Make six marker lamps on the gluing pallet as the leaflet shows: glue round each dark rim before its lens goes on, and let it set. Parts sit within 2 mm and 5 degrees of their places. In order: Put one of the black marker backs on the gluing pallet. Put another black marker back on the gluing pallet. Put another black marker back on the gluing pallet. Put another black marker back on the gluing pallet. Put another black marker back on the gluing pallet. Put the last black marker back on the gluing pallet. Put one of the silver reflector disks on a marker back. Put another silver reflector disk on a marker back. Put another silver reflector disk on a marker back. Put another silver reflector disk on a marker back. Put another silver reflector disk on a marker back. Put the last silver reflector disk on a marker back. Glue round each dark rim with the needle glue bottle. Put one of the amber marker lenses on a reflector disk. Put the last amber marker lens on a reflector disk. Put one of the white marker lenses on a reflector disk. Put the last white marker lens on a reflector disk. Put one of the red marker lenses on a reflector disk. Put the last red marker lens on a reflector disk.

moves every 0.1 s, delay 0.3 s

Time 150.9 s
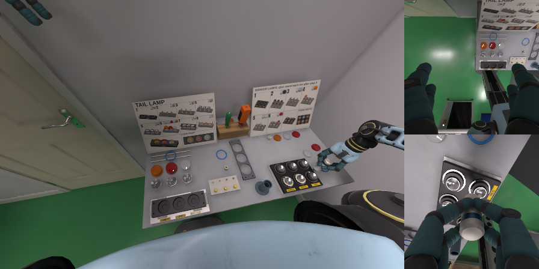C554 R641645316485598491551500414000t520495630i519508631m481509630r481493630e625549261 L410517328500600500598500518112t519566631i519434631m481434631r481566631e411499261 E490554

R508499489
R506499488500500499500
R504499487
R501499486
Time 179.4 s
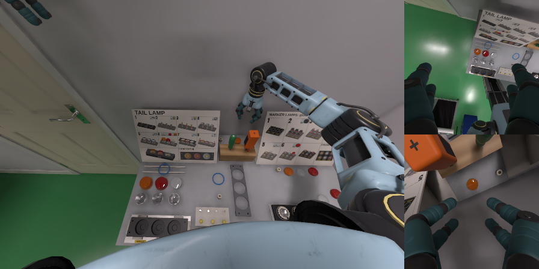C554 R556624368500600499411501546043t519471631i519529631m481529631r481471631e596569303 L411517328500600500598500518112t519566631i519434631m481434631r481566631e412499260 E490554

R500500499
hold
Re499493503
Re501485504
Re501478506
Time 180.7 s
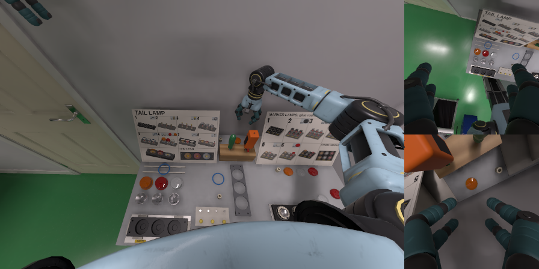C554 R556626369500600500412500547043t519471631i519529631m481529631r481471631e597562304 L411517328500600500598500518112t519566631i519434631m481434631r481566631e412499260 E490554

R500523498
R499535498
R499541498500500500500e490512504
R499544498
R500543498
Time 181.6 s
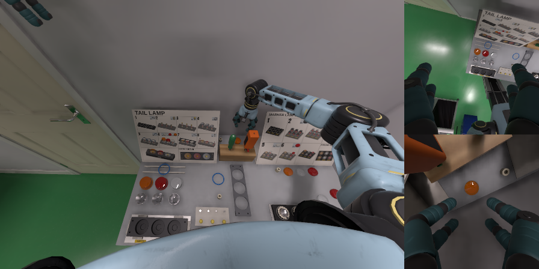C554 R555641369500600499412500547043t519471631i519529631m481529631r481471631e594567305 L411518328500600500598500518112t519566631i519434631m481434631r481566631e411499260 E490554

R500535499
R500534498
R499532499
R500530498
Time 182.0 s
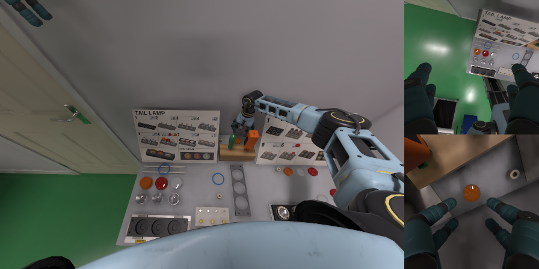C554 R555654369500600499412500547043t519471631i519529631m481529631r481471631e590572305 L411518328500600500598500518112t519566631i519434631m481434631r481566631e411499260 E490554

R500521498
hold
hold
hold
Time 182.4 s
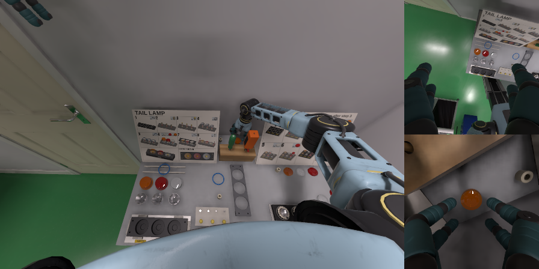C554 R556664369500600499412500547043t519471631i519529631m481529631r481471631e586577306 L411518328500600500598500518112t519566631i519434631m481434631r481566631e411499260 E490554

hold
R500499499
R500500499t500505500i500496500m500495500r500505500
R500506499
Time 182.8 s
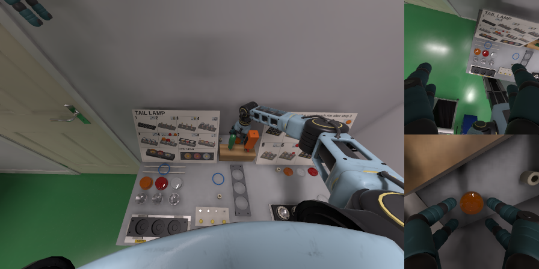C554 R556667369500600500412500547043t519471631i519529631m481529631r481471631e584578306 L411518328500600500598500518112t519566631i519434631m481434631r481566631e411499260 E490554

R500514499
R500519498t500505500i500496500m500495500r500505500
R500520498t500504500i500496500m500495500r500505500
R500516499t500504500i500496500m500495500r500505500
R500512498t500504500i500496500m500495500r500505500
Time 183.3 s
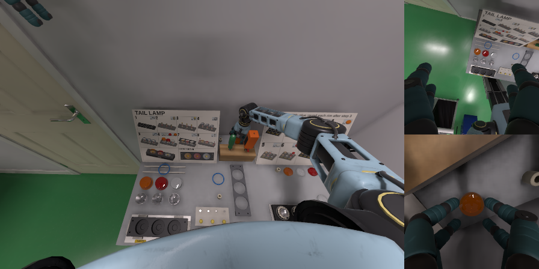C554 R556670369500600500412500547035t519475631i519526631m481525631r481475631e583579306 L411518328500600500598500518112t519566631i519434631m481434631r481566631e411499260 E490554

R500507499t500504500i500496500m500495500r500505500
Rt500499500i500496500m500501500r500499500
Rt500502500i500498500m500496499r500503499
Rt500502499i500497499r500504498
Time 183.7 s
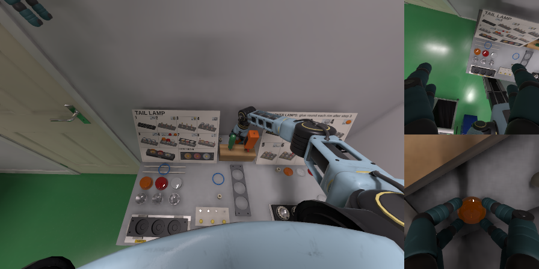C554 R556675369500600500412500547026t519480631i519522631m481521631r481480631e580582306 L411518328500600500598500518112t519566631i519434631m481434631r481566631e412499260 E490554

Ri500498499r500505499
hold
hold
R500494498
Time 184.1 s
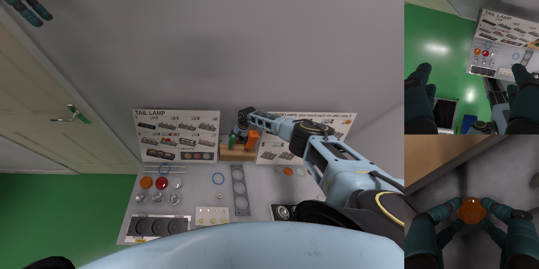C554 R556675369500600500412500547025t519479631i519521631m481520631r481480631e579582307 L411518328500600500598500518112t519566631i519434631m481434631r481566631e412499261 E490554

R500485498
R500475499
R500468499i500498500
R501465498t500501500i500498500m500498499
R501464498t500503501i500498501m500497501r500503501
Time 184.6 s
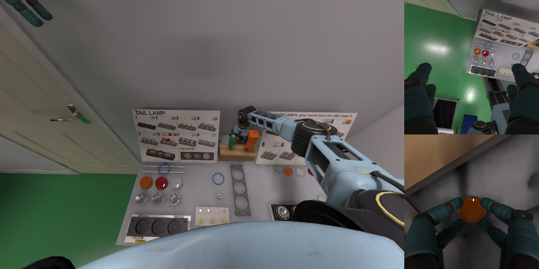C554 R556673369500600500412500547023t519481630i519520630m481518631r481482630e580582306 L411518328500600500598500518112t519566631i519434631m481434631r481566631e412499260 E490554

R500463498i500497501
R500462499t500503501i500497501m500497501r500503501
R500461499t500504500i500496500m500496500r500504500
R500465499t500505500i500495500m500495500r500505500
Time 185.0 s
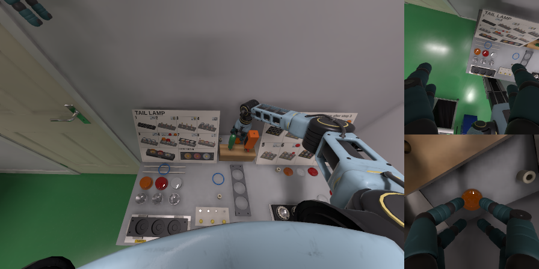C554 R556663369500600501412500547019t519483631i519518630m481516630r481485631e586577306 L411518328500600500598500518112t519566631i519434631m481434631r481566631e411499260 E490554

Rt500505500i500495500m500495500r500505500
R500487498t500505500i500495500m500495500r500505500
Rt500505500i500495500m500495500r500505500
R500498499t500505500i500495500m500495500r500505500
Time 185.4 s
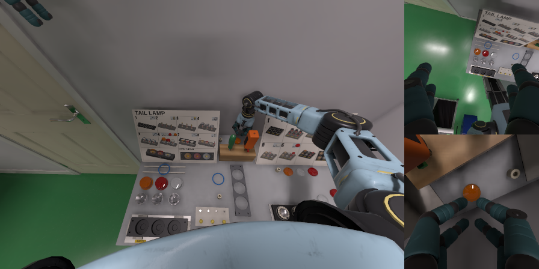C554 R556651369500600501412500547010t519488631i519514631m481511631r481489631e591572305 L411518328500600500598500518112t519566631i519434631m481434631r481566631e411499260 E490554

Rt500505500i500495500m500496500
R500500499t499491500i500507500m500509500r500490500
R500503498t499481500i500520500m500521500r500478500
R500506498t500479499i500521499m500522499r500477499
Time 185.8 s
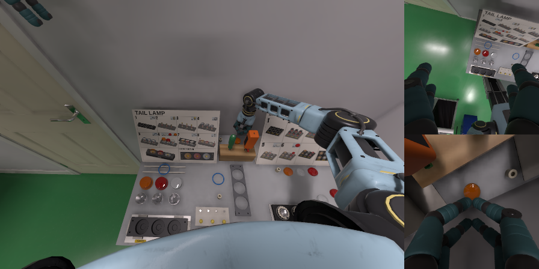C554 R556650369500600500412500547000t519493631i519508631m481507631r481493632e592571305 L411518328500600500598500518112t519566631i519434631m481434631r481566631e411499260 E490554

R500510499t500484499
R499513499t500491500i500508500r500492499
R499516499
R499518499
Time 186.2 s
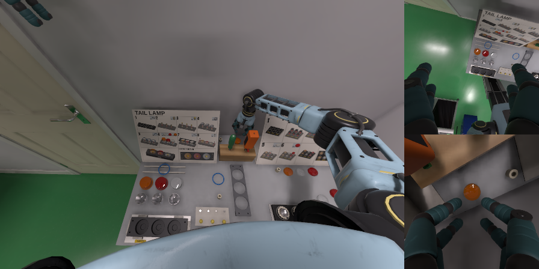C554 R556651369500600500412500547032t518476631i519524631m481524632r481475632e592571305 L411518328500600500598500518112t519566631i519434631m481434631r481566631e411499260 E490554

R500519499i500501500
R500520499
R500520498
R500519499
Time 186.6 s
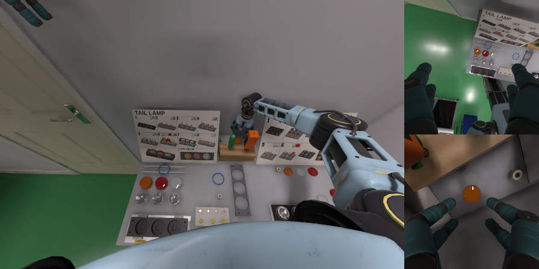C554 R555656369500600500412500547044t518470631i519530631m481530631r481470631e590573305 L411518328500600500598500518112t519566631i519434631m481434631r481566631e411499260 E490554

R500517499
R500515499
R500512499
R500510499
